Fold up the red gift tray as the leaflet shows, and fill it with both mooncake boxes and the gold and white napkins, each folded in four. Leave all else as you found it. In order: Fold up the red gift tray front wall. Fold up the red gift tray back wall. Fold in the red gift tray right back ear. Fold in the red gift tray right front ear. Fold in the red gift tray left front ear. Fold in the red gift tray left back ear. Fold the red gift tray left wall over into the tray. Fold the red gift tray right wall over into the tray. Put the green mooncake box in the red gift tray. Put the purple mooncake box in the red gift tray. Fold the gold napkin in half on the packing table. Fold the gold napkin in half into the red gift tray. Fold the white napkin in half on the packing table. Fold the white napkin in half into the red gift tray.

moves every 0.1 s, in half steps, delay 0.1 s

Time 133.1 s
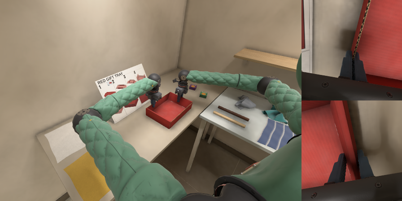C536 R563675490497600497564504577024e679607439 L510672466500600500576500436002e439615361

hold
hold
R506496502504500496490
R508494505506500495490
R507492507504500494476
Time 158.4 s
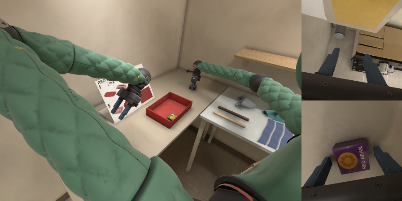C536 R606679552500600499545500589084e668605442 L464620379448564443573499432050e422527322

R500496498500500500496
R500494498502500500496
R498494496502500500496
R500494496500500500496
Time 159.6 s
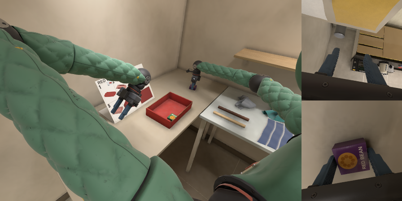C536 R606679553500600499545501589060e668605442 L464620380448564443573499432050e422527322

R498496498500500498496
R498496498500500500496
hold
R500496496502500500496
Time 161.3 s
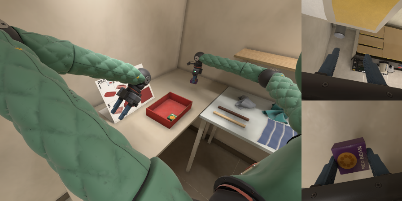C536 R601657542501600501547499588058e679596440 L464620379448564443573499432050e422527322

R461498409498506500500
R459498408498506500500e510508495
R459498408500506502500e510502497
R457496410500508502500e504506498
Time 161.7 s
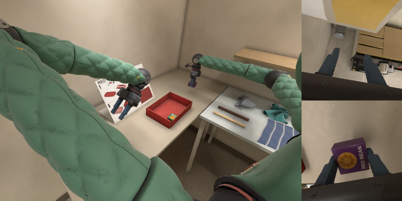C536 R593657524501600500551500586058e686596438 L464620380448564443573499432050e422527322

R459498412498508500500e498514500
R457496412498506500500e494510502
R455498408500506500500e492508503
R457496410500506500500e492506503
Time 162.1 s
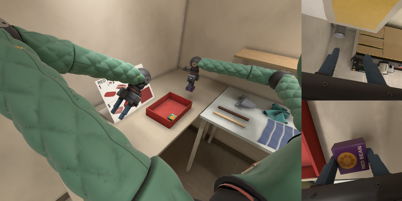C536 R585657506501600500555500583058e690596436 L464620379448564443573499432050e422527322

R457496408498506500500
R457496408498506500500
R457496410500506500500
R457496410500506500500
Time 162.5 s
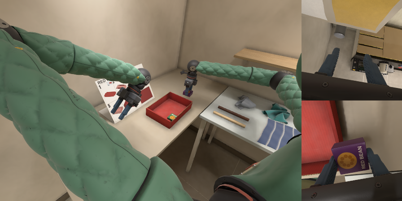C536 R576657489501600500559500581058e691597436 L464620379448564443573499432050e422527322

R459496410498508502500e479504508
R461502415498506502500
R469528433500504500500
R481558458
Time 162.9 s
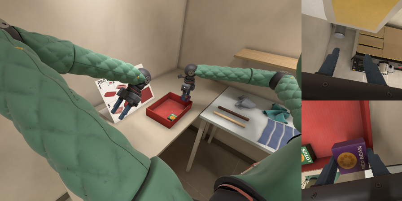C536 R568657471500600500563500578058e689597436 L464620380448564443573499432050e422527322

R492570479500502500500
R497564492
R500554498
R500546498500500500500
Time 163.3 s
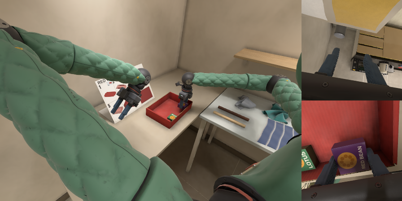C536 R565670465500600500563500577058e688604436 L464620380448564443573499432050e422527322

R500536496
R498522498e484510505
R498508498
hold
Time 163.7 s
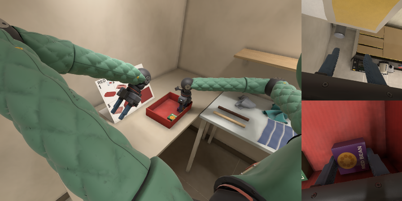C536 R565678465500600500564500577058e687607436 L464620379448564443573499432050e422527322

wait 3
R500498498
hold
hold
R500498498500500500517
hold
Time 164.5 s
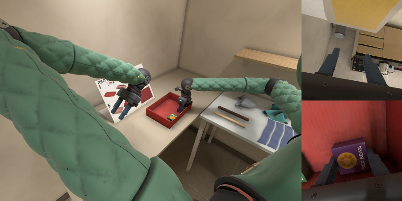C536 R565679465500600499564500577058e687607436 L464620379448564443573499432050e422527322

hold
R498498498
R498490498
R498480498
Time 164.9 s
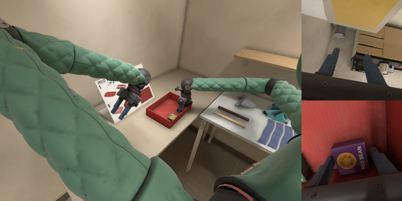C536 R565679465500600499564500577075e687607436 L464620380448564443573499432050e422527322

R500458498
R500436498
R500438498
R500464498
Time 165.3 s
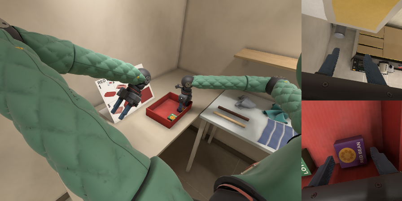C536 R565672465500600499564500577075e688604436 L464620380448564443573499432050e422527322

hold
R498498498
hold
hold
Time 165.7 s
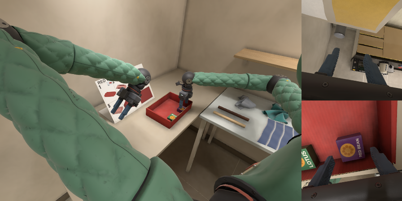C536 R565668465500600499564500577075e688603436 L464620380448564443573499432050e422527322

R493454491502500500497e487484507 L488506481506500495500
R483414483502498500496e477468512 L473514464513500489500
R465402465500492500500e464464517 L464520451517500485500
R450424450498484498497 L466520451517500485505
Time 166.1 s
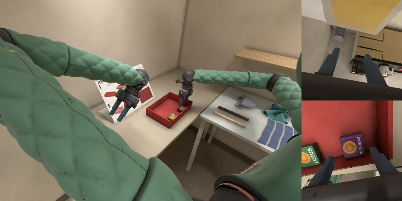C536 R564660464500600500563500578071e687599437 L461622377451568446573499432050e418528316

R435450436500476500500 L466520455517500485500
R428476430500470500500 L467520459517500485500
R422492425500466500500 L469520457517500483497
R422494427500466500500e414504523 L469518457515500485500e461538416
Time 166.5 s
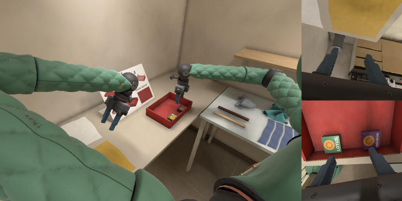C536 R552649453500600500551500586068e677596441 L454627367458579455573500432055e407534298

R422492425500466500500e414502521 L469518457515500485500e467538417
R424492426500466500497e412502517 L469518457517500485500e469542411
R424494426500466500507e408506515 L469518457517500485500e470554407
R426494428500468500500e409506513 L469516457515500485500e472564407
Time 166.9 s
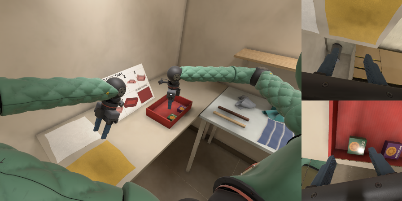C536 R535648438501600500528500596068e660596445 L447631359468588465573500432052e400543277

R424494426498466500500e405506510 L471518458515500485500e474574404
R426492428498466500500e405504506 L471516458517500485505e480580400
R428492428500466502500e405504502 L473516458517500485500e488578401
R426492426500466502497e402504500 L474516456515500485503e494578401
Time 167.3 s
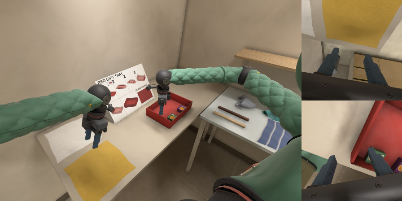C536 R519647423501600500504500600065e642595447 L441635350477594476573500432052e394557255

R426492426500468500507 L473514458515500485500e502576406
R426492426500468500505 L473514460517500485500e508574402
R426494426500466502500 L471516458517500485500
R426494428500466502500 L471516458517500485500
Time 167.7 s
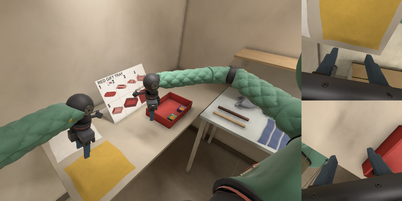C536 R503646408501600500481500598062e623595447 L434639342488598487573500432055e395573233

R426492428500466500500 L471514458515500485500
R426492428500466500500 L475512462515500487500
R426494428500466502500e396496471 L486508475
R428494428500468502497 L497502490504500496500
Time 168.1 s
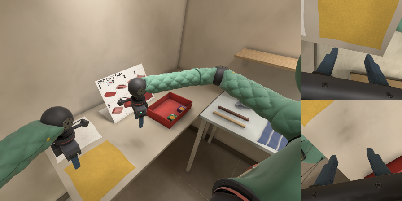C536 R487645393501600500457500590060e602595443 L428643333499600498573500432055e400587212

R426494426500466502507
R428492428500466500500
R426490424500466500500
R432490430500470502500
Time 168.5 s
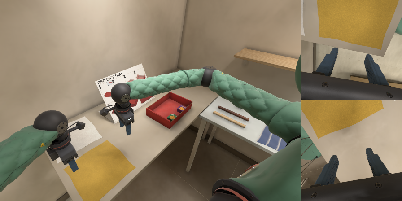C536 R471645378501600500437500577057e583594436 L427644332500600500573500432055e401589209

R456494452500480502500
R485496483500492502503
hold
R506496502500500502496
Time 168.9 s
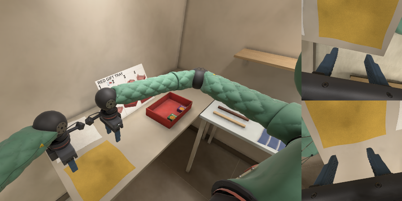C536 R461644369501600500426500567060e571594431 L427644332500600500573500432055e401589209

hold
hold
hold
hold
